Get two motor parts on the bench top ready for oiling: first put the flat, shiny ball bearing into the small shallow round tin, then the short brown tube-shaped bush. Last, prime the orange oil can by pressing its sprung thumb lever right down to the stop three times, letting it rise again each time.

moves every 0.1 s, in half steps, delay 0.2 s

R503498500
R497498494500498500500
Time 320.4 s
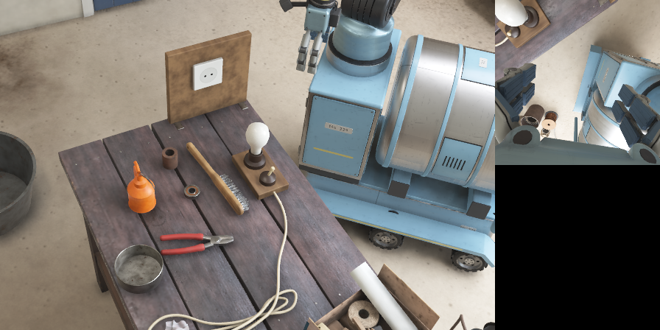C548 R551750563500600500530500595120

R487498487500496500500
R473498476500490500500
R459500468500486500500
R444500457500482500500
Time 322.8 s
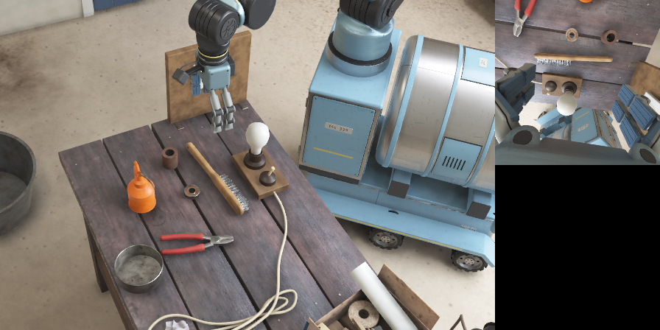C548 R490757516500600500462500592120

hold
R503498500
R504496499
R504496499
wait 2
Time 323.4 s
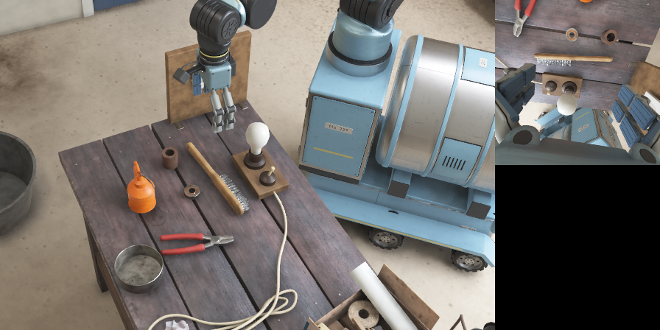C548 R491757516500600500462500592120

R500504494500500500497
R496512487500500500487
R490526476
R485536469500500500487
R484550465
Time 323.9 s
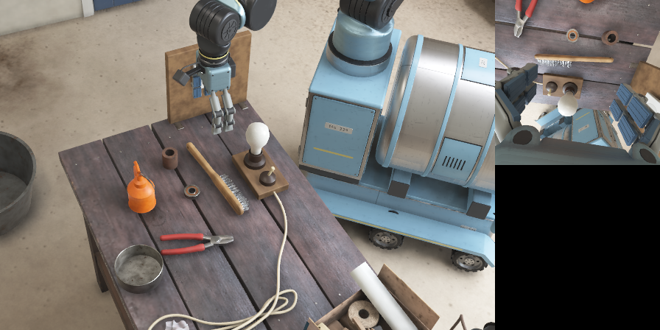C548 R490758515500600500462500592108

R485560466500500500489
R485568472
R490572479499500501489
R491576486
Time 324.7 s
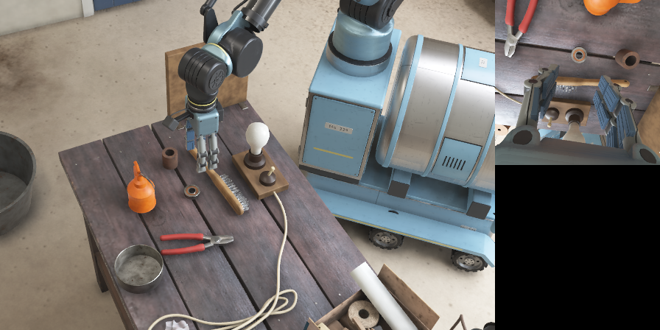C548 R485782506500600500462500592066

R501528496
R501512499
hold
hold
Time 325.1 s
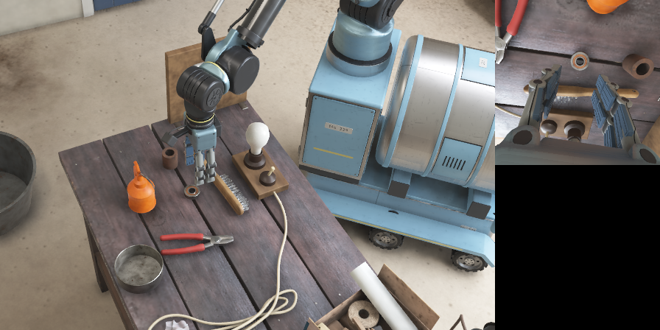C548 R484794505500600500462500592058

hold
R501504499
R499512499501500501503
R499522499
R501530499500500500496
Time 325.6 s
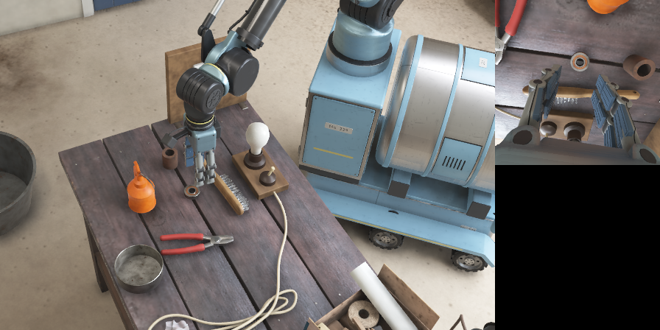C548 R484795505500600500462500592058

R503540500
R501544499500500500492
R501542499
R501536501
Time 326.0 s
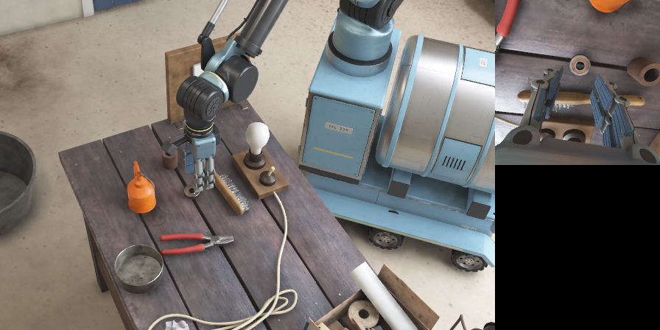C548 R484801505500600500462500592055

R500528503
R500520503
hold
R501502499
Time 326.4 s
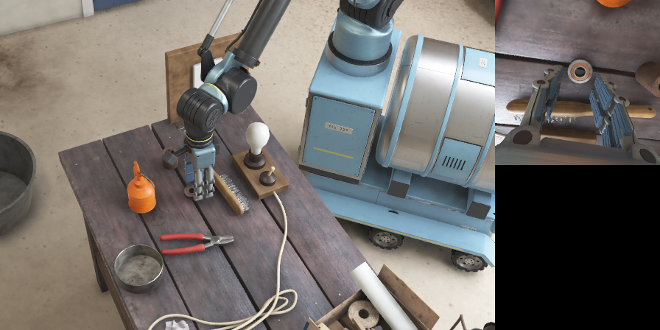C548 R484809505500600500462500592052

hold
hold
R500500500500500500494
R500500500500500500487
hold
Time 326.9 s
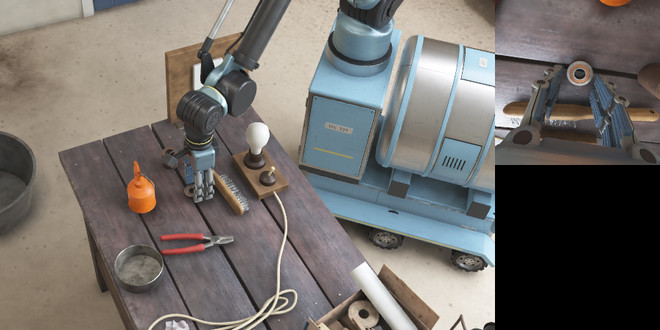C548 R484811505500600500462500592053

hold
R503500500500500500490
hold
hold
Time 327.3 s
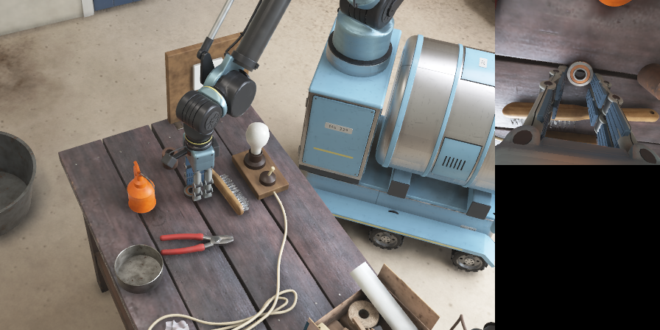C548 R483811505500600500462500592040

hold
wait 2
R501488499
R500476497500502500500
R500456497
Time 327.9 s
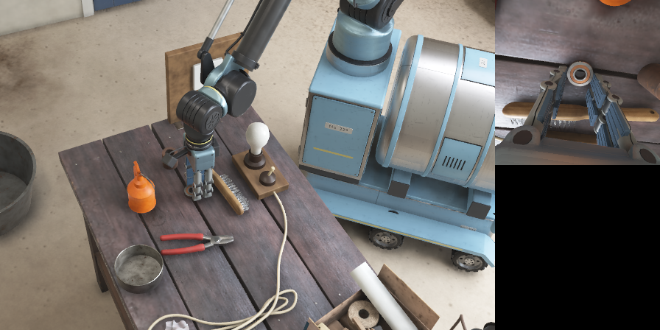C548 R483811505500600500462500592039

R501440496500502500500
R503420497500504500500
R500410494
R500406492499504501500
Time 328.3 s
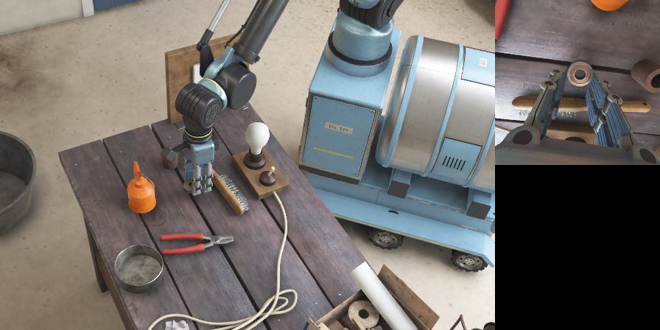C548 R483803505500600500463500593039

R498410484499504501500
R497416475499504501500
R494422463500504500500
R491426452500504500500
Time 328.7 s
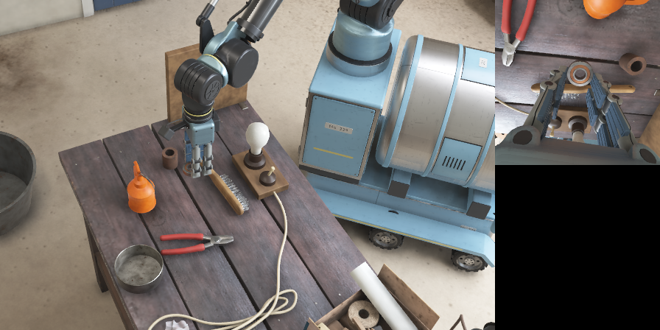C548 R483785503500600500466500594039

R489430445500504500500
R485438438499504501500
R482448430499504501500
R475458423499504501500
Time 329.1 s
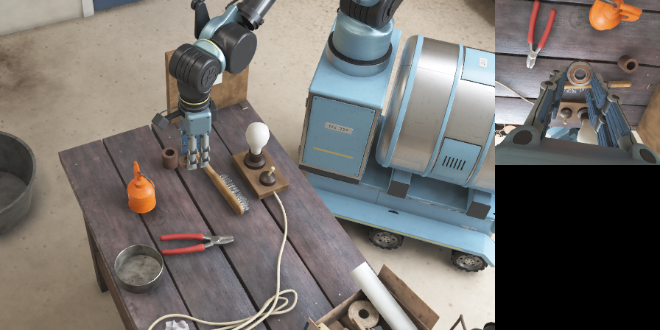C548 R481771496500600501468500595039

R469466420500504500500
R461474423500506500500
R458480423
R455492423499504501500
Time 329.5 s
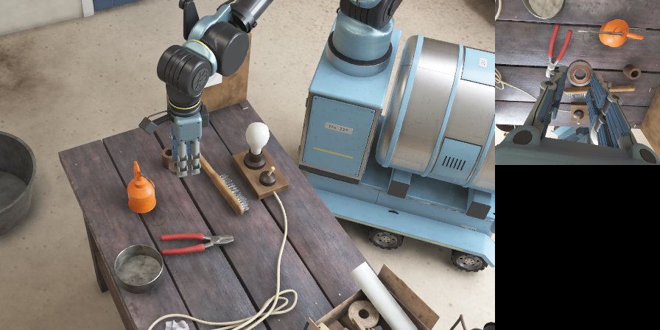C548 R477761481500600501471499596039

R455500423497504503500
R456510424497504503500
R456516427499504501500
R455526429499504501500
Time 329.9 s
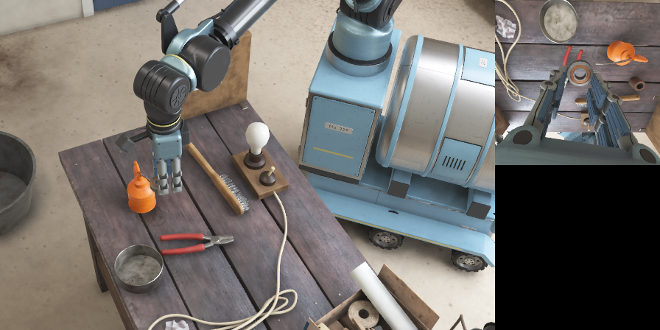C548 R467758464500600501474499597039

R457536433499504501500
R462554447499504501500
R470570462499504501500
R478582476499504501500
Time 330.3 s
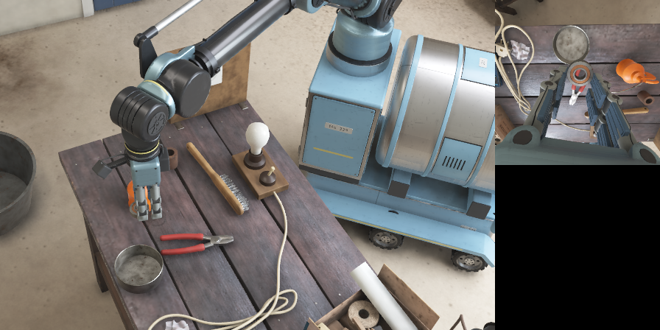C548 R460761451500600501477499597039

R490586485500504500500
R498580490500504500500
R501566493500504500500
R501550496
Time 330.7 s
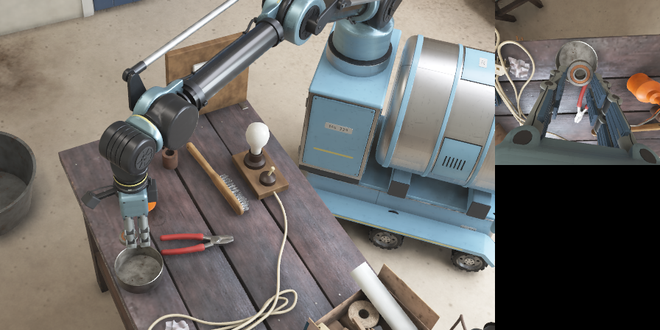C548 R454779443500600500480500598039

R500534500500502500500
R501516501
hold
hold
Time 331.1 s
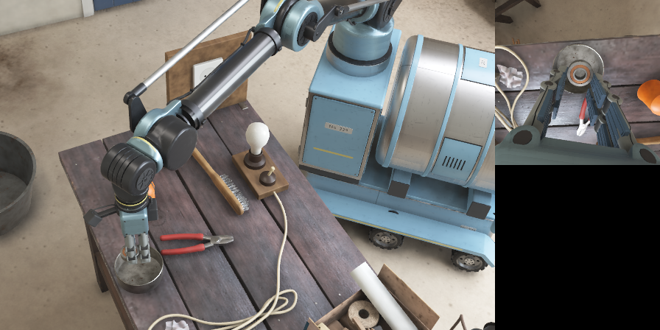C548 R454790443500600500482500598039

R503496500
hold
R503502500
R503506500
R503516500
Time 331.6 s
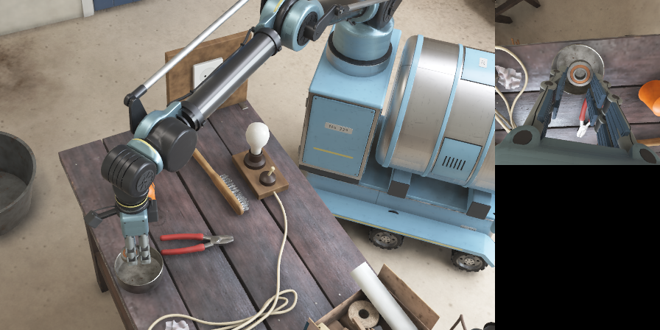C548 R454791443500600500482500598039

R500522500
R500530500
R503532500
R503534500
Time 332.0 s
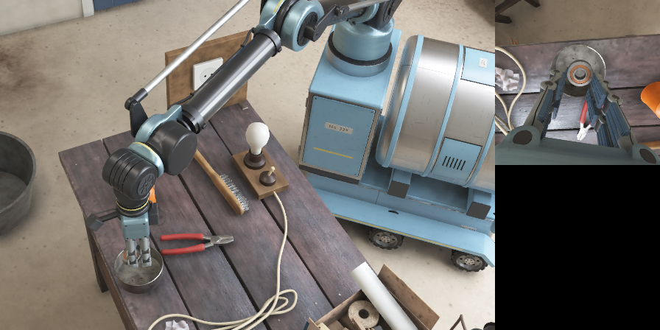C548 R454793443500600500482500598039

R501534499
R500534500
R501536499
R501532499
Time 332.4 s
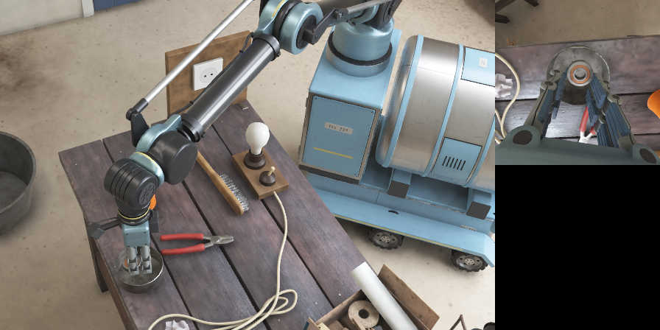C548 R454801443500600500482500598039

R501526501
R500518503
R499512501
hold
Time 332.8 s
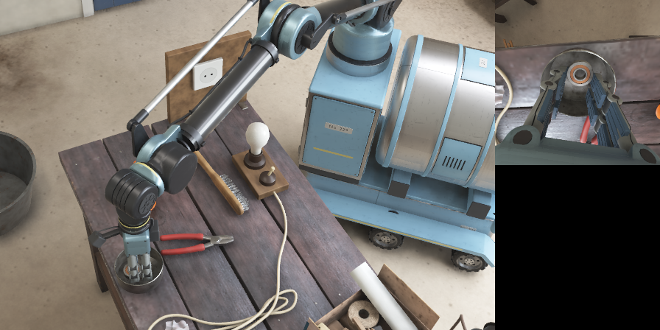C548 R454808443500600500482500598039

R501500499
hold
hold
R503502500
hold
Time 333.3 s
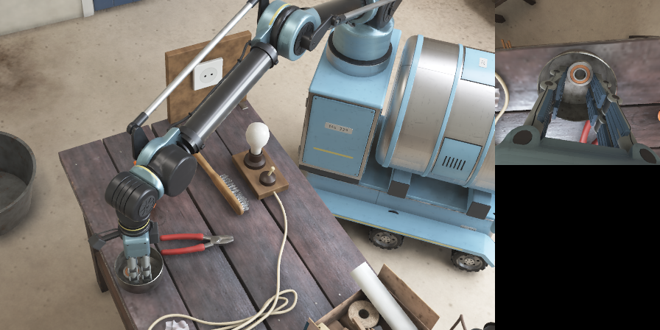C548 R453810443500600500482500598039

R503504500
hold
hold
R503504500500500500514
R503504500500500500506
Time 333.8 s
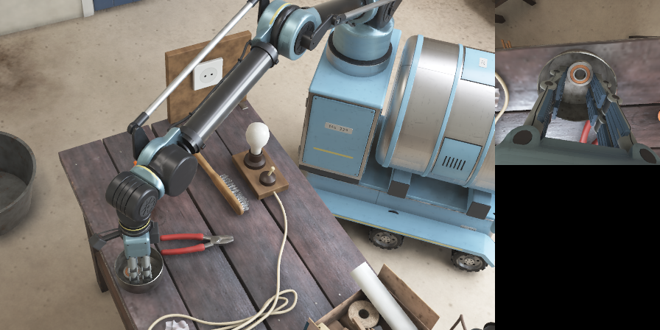C548 R453810443500600500482500598039

hold
R501498499
hold
hold
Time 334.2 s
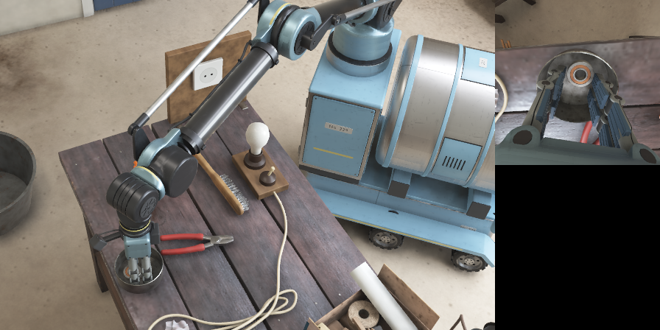C548 R454811443500600500482500598045

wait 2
R501486501
R501472501
R500452500
R500438497
